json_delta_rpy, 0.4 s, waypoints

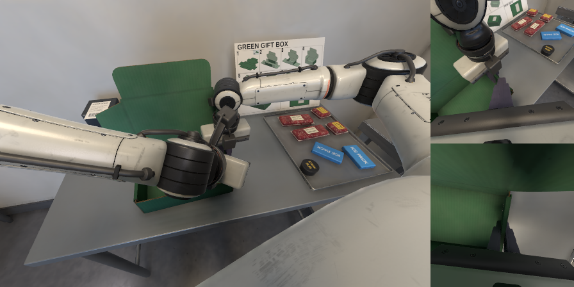R 430 -215 29, 0 0 -100, -21 -98 0, 9. L 367 -191 128, 40 -51 -76, -78 -62 0, 0. Base. Head -27 47. Camera 141 -36 492, 61 -31 -73, -46 -89 0

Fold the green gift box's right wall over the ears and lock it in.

{"right": {"position": {"x": 0.4, "y": 0.9, "z": -0.5}, "rotation": {"roll": 0.1, "pitch": 0.0, "yaw": 0.0}, "grip": 0.00}, "left": {"position": {"x": 1.8, "y": -8.0, "z": -3.2}, "rotation": {"roll": -0.4, "pitch": -0.3, "yaw": 0.0}}, "base": {"forward": -0.1, "left": 0.0, "turn_left": 0.0}}
